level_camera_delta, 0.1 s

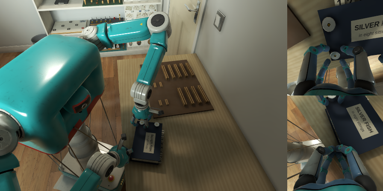R -76 751 349, 30 76 57, 36 46 -81, 5, tips 0 -9 124, 9 0 123, 0 9 123, -9 0 123. L -9 729 491, 0 100 -1, 46 -1 -89, 41, tips 0 27 124, 28 0 123, 0 -27 123, -27 0 123. Base. Camera 1549, 0 74 67, 100 0 0

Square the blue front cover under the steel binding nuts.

R500500500500500500499t500500500i500500500m500500500r500500500 L500489500500500500501t500500500i500500500m500499501r500500500 B500500500
